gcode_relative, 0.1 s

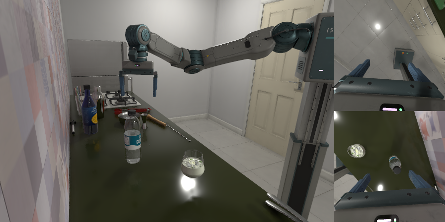R 472 -752 309, 0 -1 -100, 37 -93 1, 110. L 450 377 415, 0 0 -100, 0 -100 0, 110. Camera 1154 -383 476, -90 -33 -29, -35 94 2

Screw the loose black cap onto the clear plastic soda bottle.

T1 G91 G1 X0.4 Y2.3 Z2.3
T2 G91 G1 X0.2 Y0.3 Z-0.2
